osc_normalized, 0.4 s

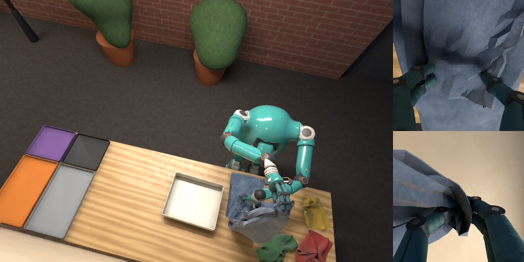R 674 -66 1614, 93 25 28, -29 1 96, 1, tips 0 -9 143, 12 9 148, -12 9 149. L 499 -17 879, 0 1 -100, 0 -100 -1, 73, tips 0 45 145, 12 -45 146, -12 -44 146. Base. Camera 904 -411 2483, -48 -7 -87, -23 97 5

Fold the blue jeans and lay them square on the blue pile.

[0.000, 0.000, 0.000, 0.000, 0.000, 0.000, 1.00, 0.000, 0.000, 0.000, 0.000, 0.000, 0.000, 0.000, 0.000, 0.000, -0.128, -0.008, -0.005, -0.006, -0.002, 0.015, -0.15, 0.000, 0.000, 0.000, 0.000, 0.000, 0.000, 0.000, 0.000, 0.000, 0.000, 0.000, 0.000]
